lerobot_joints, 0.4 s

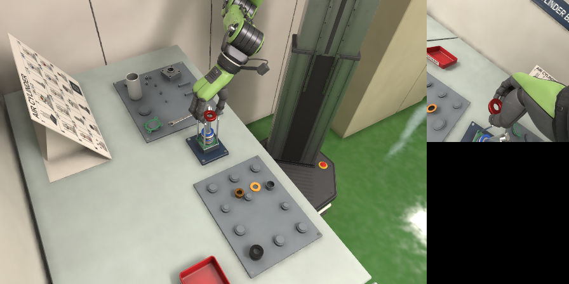R joints 1 30 113 -89 55, 461 -370 217, 2 -1 -100, 66 -75 3, 32, tips 15 22 124, 23 70 125, 6 69 125, -10 41 59. Torso joints 940. Base. Camera 1102 -274 881, -63 -8 -77, -16 99 3
{"j1.pos": 1.0, "j2.pos": 30.3, "j3.pos": 113.0, "j4.pos": -89.2, "j5.pos": 54.9, "grip.pos": 34, "thumb_x.pos": 15.3, "thumb_y.pos": 22.1, "thumb_z.pos": 124.3, "index_x.pos": 23.5, "index_y.pos": 69.7, "index_z.pos": 125.0, "middle_x.pos": 6.3, "middle_y.pos": 69.0, "middle_z.pos": 124.5, "ring_x.pos": -10.0, "ring_y.pos": 41.4, "ring_z.pos": 59.1, "t1.pos": 939.7, "forward.pos": 0.0, "left.pos": 0.0, "turn_left.pos": 0.0}

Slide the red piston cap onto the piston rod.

{"j1.pos": -6.2, "j2.pos": 34.7, "j3.pos": 118.8, "j4.pos": -95.4, "j5.pos": 65.7, "grip.pos": 18, "thumb_x.pos": 15.6, "thumb_y.pos": 27.7, "thumb_z.pos": 123.4, "index_x.pos": 23.8, "index_y.pos": 67.5, "index_z.pos": 125.0, "middle_x.pos": 6.2, "middle_y.pos": 66.1, "middle_z.pos": 124.3, "ring_x.pos": -10.0, "ring_y.pos": 41.4, "ring_z.pos": 59.0, "t1.pos": 939.7, "forward.pos": 0.0, "left.pos": 0.0, "turn_left.pos": 0.0}
